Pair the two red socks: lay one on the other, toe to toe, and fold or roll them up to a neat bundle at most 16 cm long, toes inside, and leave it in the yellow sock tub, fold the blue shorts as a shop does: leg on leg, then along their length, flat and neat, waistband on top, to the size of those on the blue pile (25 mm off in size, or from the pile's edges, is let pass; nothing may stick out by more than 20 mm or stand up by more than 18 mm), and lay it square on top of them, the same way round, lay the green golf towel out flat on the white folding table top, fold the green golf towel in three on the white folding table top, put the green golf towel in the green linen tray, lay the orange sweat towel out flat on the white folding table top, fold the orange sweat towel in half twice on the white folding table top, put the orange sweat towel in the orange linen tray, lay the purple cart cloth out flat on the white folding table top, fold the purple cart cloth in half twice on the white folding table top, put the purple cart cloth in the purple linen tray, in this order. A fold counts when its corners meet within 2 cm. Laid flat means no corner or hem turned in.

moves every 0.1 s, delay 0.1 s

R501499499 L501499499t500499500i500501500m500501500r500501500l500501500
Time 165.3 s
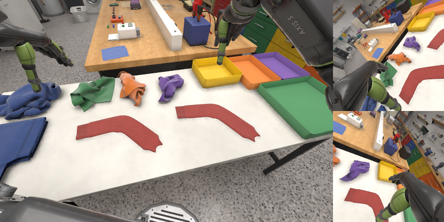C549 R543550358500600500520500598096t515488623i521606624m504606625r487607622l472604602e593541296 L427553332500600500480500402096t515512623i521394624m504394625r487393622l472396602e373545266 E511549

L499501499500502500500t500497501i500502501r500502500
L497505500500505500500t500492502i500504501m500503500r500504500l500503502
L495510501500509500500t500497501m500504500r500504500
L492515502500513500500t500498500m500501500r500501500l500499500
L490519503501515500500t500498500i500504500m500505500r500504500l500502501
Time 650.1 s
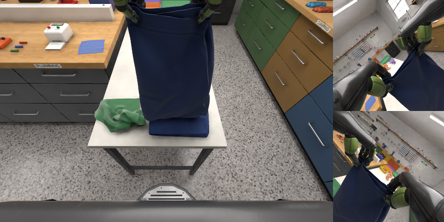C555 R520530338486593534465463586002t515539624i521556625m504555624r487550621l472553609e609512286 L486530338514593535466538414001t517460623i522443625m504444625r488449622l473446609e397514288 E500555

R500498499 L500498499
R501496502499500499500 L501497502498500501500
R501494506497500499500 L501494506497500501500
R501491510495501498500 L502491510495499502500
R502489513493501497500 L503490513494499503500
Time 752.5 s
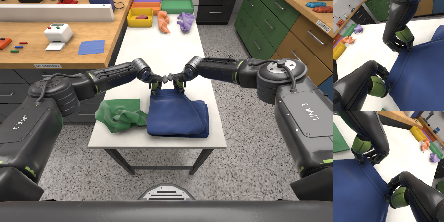C555 R519641384506599487458514589001t516541623i520558625m504557625r487555622l472556609e572558314 L488640381495599488457487410002t515459623i521442625m504443625r488446622l472444609e429569311 E500555

Lt501490496i500508497m500504499r500502500
Ll500502500
Rr500499500 Ll500501500
Ri500494498
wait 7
R501494496501500500500 L500493497
R501488493502500501500 L500487495501500500500
R501481490502499501500 L500480492
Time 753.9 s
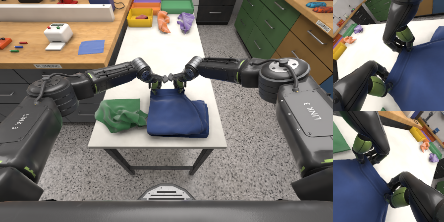C555 R520640383506599488458514590000t516542623i521558625m504556625r487554622l472555609e572558314 L488639380495599488457487410000t516458623i521442625m504444625r488448622l472446609e429569311 E500555

R501477488502499501500 L500476490501500499500
R501473486502499501500 L500473488502501499500
R501472485502499501500 L499472487502501499500
R501472485e512478496 L499471487502500499500
R501472484501500500500e512479495 L500472486
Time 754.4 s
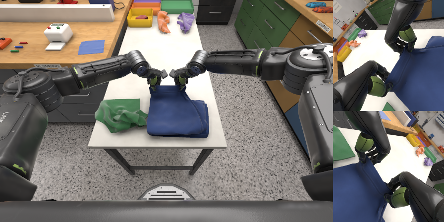C555 R520627377504600492456509589000t516542623i521558625m504556625r487553622l472555609e582548313 L488626375496600492457491410000t516458623i521442625m504444625r488448622l472446609e421563310 E500555

R501473483502500501500e513482494 L500473485501500499500
R502474482 L500474484501500499500e489487498
R502474481501500501500 L500473483
R501474480501501500500 L501472482501499500500
R500475480501501500500 L501474481501499499500
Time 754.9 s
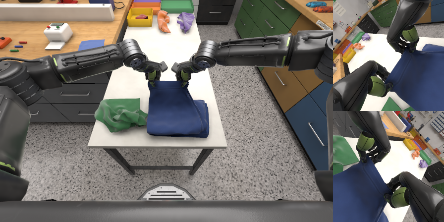C555 R520612368502600495456505590000t516542623i521558625m504556625r487553622l472555609e590536309 L488611367497600494457494410000t516458623i521442625m504444625r488448622l472446609e414555308 E500555

R501475481 L501474482501500499500
R501475481501500501500 L500474483501500500500
R501475482 L500473484501499500500
R501474484501501501500e507484492 L500473485501499499500
R501473485 L500472486501499499500
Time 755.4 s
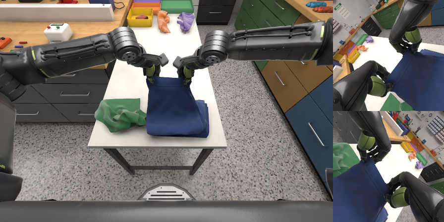C555 R521597358501600498457502590000t516542623i521558625m504556625r487553622l472555609e597527303 L489596358499600497458497409000t516458623i521442625m504444625r488448622l472446609e408548306 E500555

R502472485501501500500 L500471486502499499500
R502473485502501500500 L500471486502499499500
R501472486502502501500 L500471486501499499500
R501472487502502501500 L500471486501499500500e499483498
R502471488502502501500 L500470488502498500500e499482498
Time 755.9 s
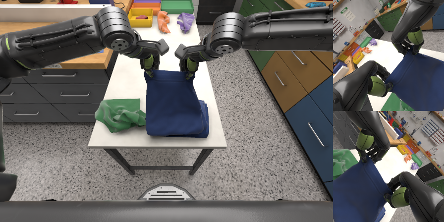C555 R521583351500600502460498592000t516542623i521558625m504556625r487553622l472555609e601520298 L489581351500600500460501408000t516458623i521442625m504444625r488448622l472446609e406541305 E500555

R502471490 L501470490502498499500e500485498
R502471493501502500500 L500470493502498499500e501486498
R502472496502502501500 L499470495501498499500
R501470499502502501500e500487493 L500468499501498499500
R502471501501502500500e498487494 L501469502502498500500
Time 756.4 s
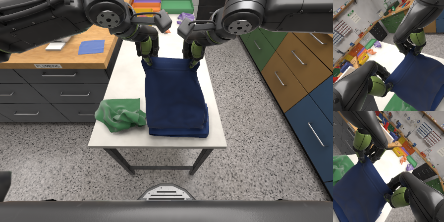C555 R522569348498600505463495593000t516542623i521558625m504556625r487553622l472555609e603515293 L490566348502600504464504407000t516458623i521442625m504444625r488448622l472446609e406534304 E500555

R502471504501502500500e497489496 L501468504502498500500
R502470505501502501500e497491496 L501468505501498499500
R502469506502502501500 L501468506501498499500
R502470507502502500500 L500469507502498500500
R502471508502502500500 L500469508502498500500
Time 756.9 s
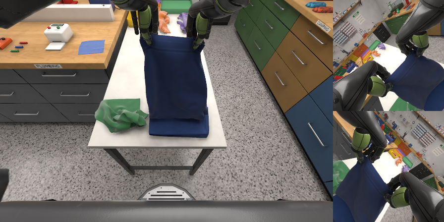C555 R523553351497600507466492594000t516542623i521558625m504556625r487553622l472555609e602509290 L491550351502600506467507406000t516458623i521442625m504444625r488448622l472446609e410526304 E500555

R502473509501502500500 L501471509502498499500
R503473511501503500500 L502472511502497499500
R503473512502503501500 L502473513
R504475515502502500500e492492501 L503474516501498500500
R504476518502502500500 L504474518502497499500
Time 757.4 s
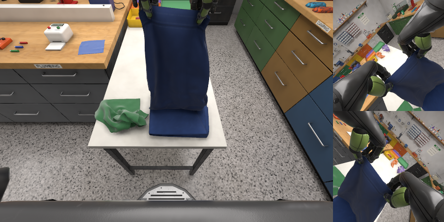C555 R524539357497599510470490595000t516542623i521558625m504556625r487553622l472555609e599505290 L492535357503600509471509405000t516458623i521442625m504444625r488448622l472446609e416519304 E500555

R504476520502502501500 L504475520
R505477521502502501500 L504477522502498500500
R506478522502502500500 L505478522502498500500
R506480521501502500500 L505480521502498499500
R505483518501502500500 L504483519502498499500
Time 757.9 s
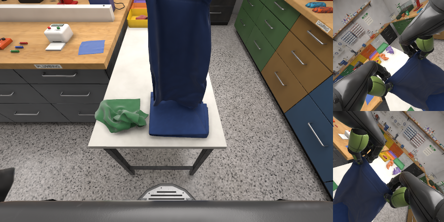C555 R527527369497599512474487596000t516542623i521558625m504556625r487553622l472555609e593503292 L495523369503599511475512404000t516458623i521442625m504444625r488448622l472446609e427514306 E500555

R505486516502501500500 L503486517502499500500
R504490512502501500500 L502490513
R503493507 L502493508
R501496503 L500496504
hold
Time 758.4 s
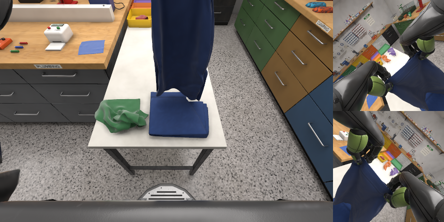C555 R529522376496599514475486596000t516542623i521558625m504556625r487553622l472555609e588502294 L497518376503599513476513404000t516458623i521442625m504444625r488448622l472446609e435511306 E500555

L498499500501499499500
hold
hold
hold
hold
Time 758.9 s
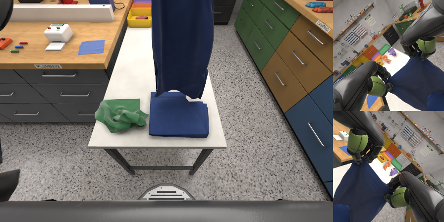C555 R529522376497599514475486596000t516542623i521558625m504556625r487553622l472555609e588503295 L497518377504599513477514404000t516458623i521442625m504444625r488448622l472446609e436511306 E500555

hold
hold
hold
hold
hold
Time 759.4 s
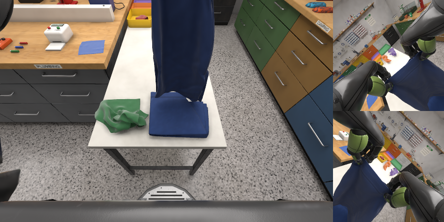C555 R529522376497599514475485596000t516542623i521558625m504556625r487553622l472555609e588503295 L497518377504599513477514404000t516458623i521442625m504444625r488448622l472446609e436511306 E500555

hold
hold
hold
hold
hold
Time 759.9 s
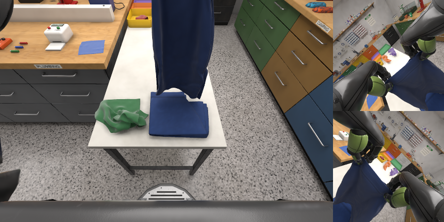C555 R529522376497599514475485596000t516542623i521558625m504556625r487553622l472555609e588503295 L497518377504599513477514404000t516458623i521442625m504444625r488448622l472446609e436511306 E500555

hold
hold
hold
hold
hold
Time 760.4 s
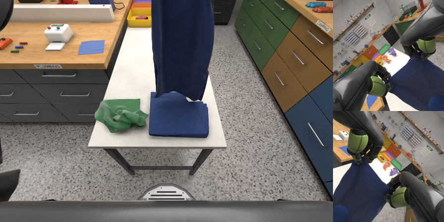C555 R529522376497599514475485596000t516542623i521558625m504556625r487553622l472555609e588503295 L497518377504599513477514404000t516458623i521442625m504444625r488448622l472446609e436511306 E500555

hold
hold
hold
hold
hold
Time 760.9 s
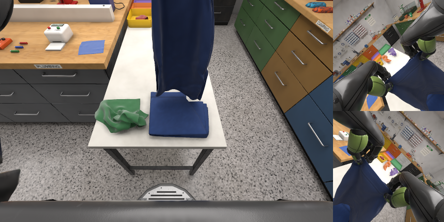C555 R529522376497599514475485596000t516542623i521558625m504556625r487553622l472555609e588503295 L497518377504599513477514404000t516458623i521442625m504444625r488448622l472446609e436511306 E500555

hold
hold
hold
hold
hold
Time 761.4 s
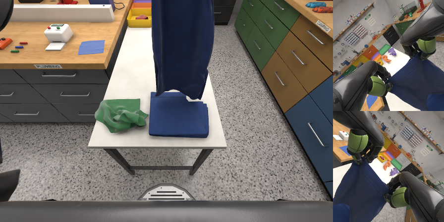C555 R529522376497599514475485596000t516542623i521558625m504556625r487553622l472555609e588503295 L497518377504599513477514404000t516458623i521442625m504444625r488448622l472446609e436511306 E500555

hold
hold
hold
hold
hold
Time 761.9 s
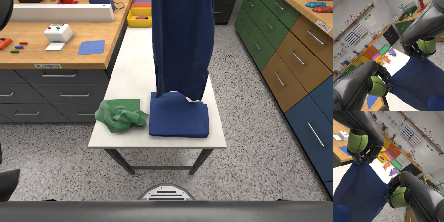C555 R529522376497599514475485596000t516542623i521558625m504556625r487553622l472555609e588503295 L497518377504599513477514404000t516458623i521442625m504444625r488448622l472446609e436511306 E500555

hold
hold
hold
hold
hold
R500498499
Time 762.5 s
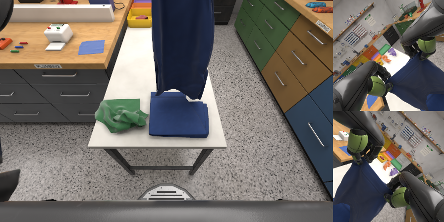C555 R529522376497599514475485596000t516542623i521558625m504556625r487553622l472555609e588503295 L497518377504599513477514404000t516458623i521442625m504444625r488448622l472446609e436511306 E500555

R500498500500501500500 L499499499500499500500
R500498501500502500500 L499500501500498500500
R500497502500503500500 L499500501500498501500e504497499
R500497502 L499501501500498501500e503498499
R500497501500502500500 L499500501501498500500e503500500
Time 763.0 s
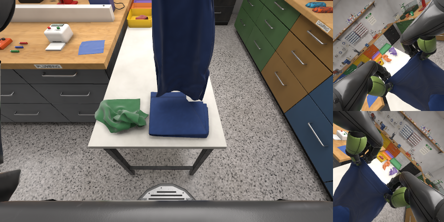C555 R529522378497599514478486596000t516542623i521558625m504556625r487553622l472555609e587502295 L497519378503599513479513403000t516458623i521442625m504444625r488448622l472446609e436510306 E500555

R500498501 L498500500
R500498500500501500500 L498500499500499500500
hold
L499499498500499500500
hold
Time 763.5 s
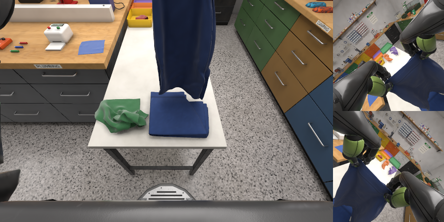C555 R529521379497599514480486597000t516542623i521558625m504556625r487553622l472555609e586502296 L497519379502599514481514403000t516458623i521442625m504444625r488448622l472446609e437510306 E500555

hold
hold
hold
hold
hold
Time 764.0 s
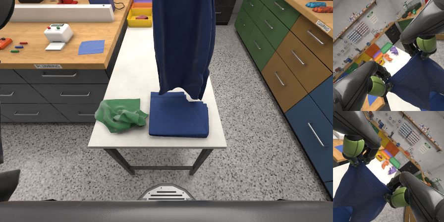C555 R529521379497599514480486597000t516542623i521558625m504556625r487553622l472555609e586502296 L497519379502599514482514403000t516458623i521442625m504444625r488448622l472446609e437510306 E500555

hold
hold
hold
hold
hold
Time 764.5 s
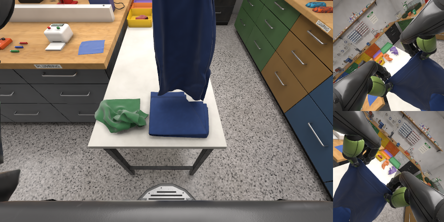C555 R529521379497599514480486597000t516542623i521558625m504556625r487553622l472555609e586502296 L497519379502599514482514403000t516458623i521442625m504444625r488448622l472446609e437510306 E500555

hold
hold
hold
hold
hold
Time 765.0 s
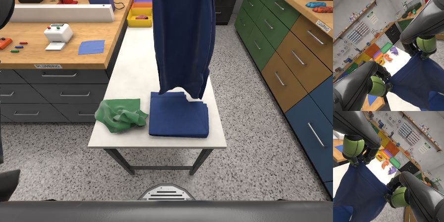C555 R529521379497599514480486597000t516542623i521558625m504556625r487553622l472555609e586502296 L497519379502599514482514403000t516458623i521442625m504444625r488448622l472446609e437510306 E500555

hold
hold
hold
hold
hold
